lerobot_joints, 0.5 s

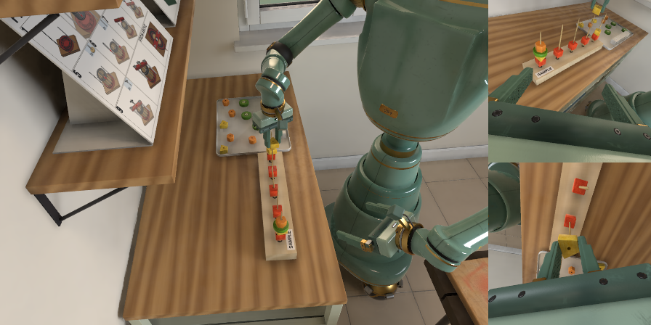R joints 41 31 -44 103 102 -140 22, 437 -196 969, 0 -1 -100, 98 -20 0, 27. L joints 32 33 -28 76 128 -89 -55, 486 162 972, 5 -89 -45, -100 -5 0, 110. Torso joints 430. Camera 986 400 1719, -41 -56 -72, -77 64 -6
{"right_j1.pos": 41.3, "right_j2.pos": 30.6, "right_j3.pos": -43.5, "right_j4.pos": 102.9, "right_j5.pos": 102.2, "right_j6.pos": -139.6, "right_j7.pos": 22.1, "right_grip.pos": 25, "left_j1.pos": 31.9, "left_j2.pos": 33.1, "left_j3.pos": -28.2, "left_j4.pos": 75.7, "left_j5.pos": 128.4, "left_j6.pos": -88.9, "left_j7.pos": -55.4, "left_grip.pos": 100, "t1.pos": 430.2}

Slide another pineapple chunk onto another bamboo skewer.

{"right_j1.pos": 39.7, "right_j2.pos": 30.2, "right_j3.pos": -42.5, "right_j4.pos": 102.1, "right_j5.pos": 99.4, "right_j6.pos": -138.0, "right_j7.pos": 19.3, "right_grip.pos": 22, "left_j1.pos": 32.0, "left_j2.pos": 33.1, "left_j3.pos": -28.2, "left_j4.pos": 75.7, "left_j5.pos": 128.4, "left_j6.pos": -88.9, "left_j7.pos": -55.4, "left_grip.pos": 100, "t1.pos": 430.2}
